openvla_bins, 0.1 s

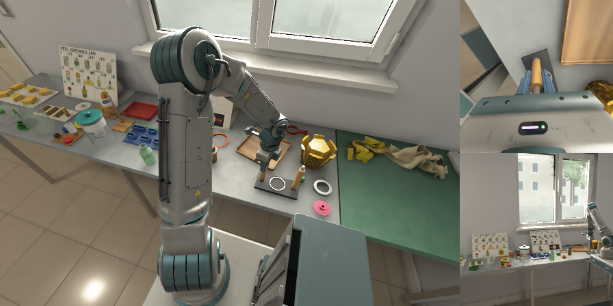R 138 54 779, 0 66 75, 54 -63 55, 21. Base. Head -72 49. Camera 734, 0 -66 -75

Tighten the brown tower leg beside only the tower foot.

128 128 128 128 157 161 0 128 128 128 128 128
